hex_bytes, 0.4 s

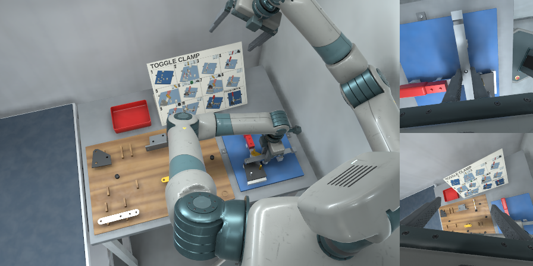R 93 736 777, -39 87 29, 88 45 -14, 128. L 259 1228 609, 0 100 0, 25 0 -97, 22. Camera 1292, -1 86 51, 100 1 0

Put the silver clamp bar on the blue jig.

8008008008008008000008007FD87C800800800FFF
